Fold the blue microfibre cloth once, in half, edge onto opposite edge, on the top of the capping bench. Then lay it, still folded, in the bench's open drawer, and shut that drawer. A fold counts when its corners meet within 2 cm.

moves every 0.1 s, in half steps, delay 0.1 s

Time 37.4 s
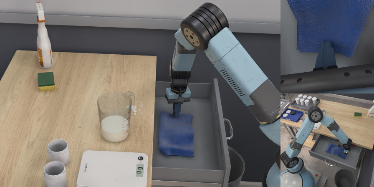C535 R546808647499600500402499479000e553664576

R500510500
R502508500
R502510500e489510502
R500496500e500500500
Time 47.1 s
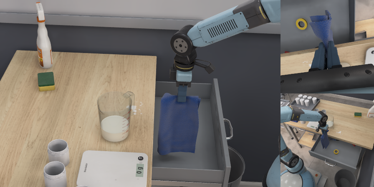C535 R542739583500600500494500400009e623623533

hold
hold
hold
hold
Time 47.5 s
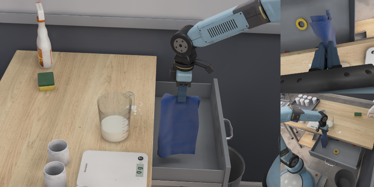C535 R542739583500600500494500400009e623623533

hold
hold
hold
hold
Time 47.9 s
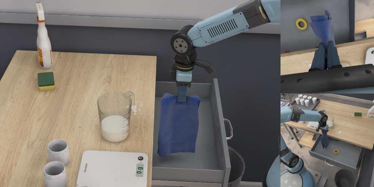C535 R542739583500600500494500400009e623623533

hold
hold
hold
hold
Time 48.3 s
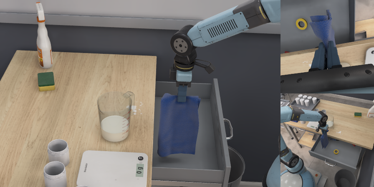C535 R542739583500600500494500400009e623623533

hold
hold
hold
hold
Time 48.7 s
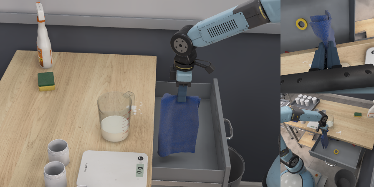C535 R542739583500600500494500400009e623623533

hold
hold
hold
hold
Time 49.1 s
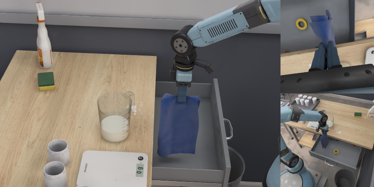C535 R542739583500600500494500400009e623623533

hold
hold
hold
hold
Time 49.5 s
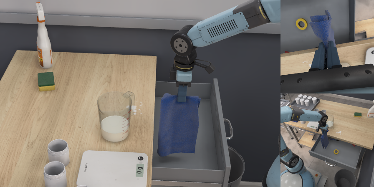C535 R542739583500600500494500400009e623623533

hold
hold
hold
hold
hold
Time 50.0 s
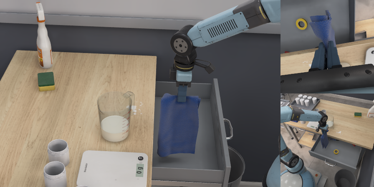C535 R542739583500600500494500400009e623623533

hold
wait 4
R503520507
R505544514
R504558526504500501500
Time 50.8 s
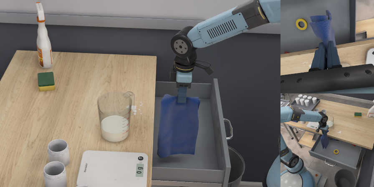C535 R542744584500600500494500400009e620624534

R504560536508500500500
R505562550511500498500
R504560563515500499500
R504558569516500500500
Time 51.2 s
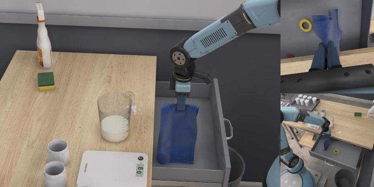C535 R543757594501600506494506400009e608626538

R504558571518500500500
R504558571518500500500
R506558571518500500500
R506558571519500498500
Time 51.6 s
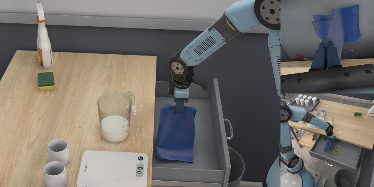C535 R544770609501598518494518402009e595630543

R504558569519500498500
R504556569518500500500
R504556571518500500500
R506556571518500500500
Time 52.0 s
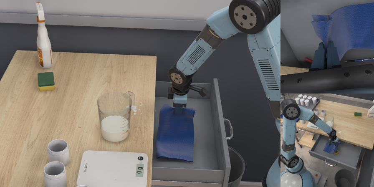C535 R544782623502595530495530405009e579637549

R504556569519500498500
R504550563516500500500
R502544554515500499500
R505536548513500499500
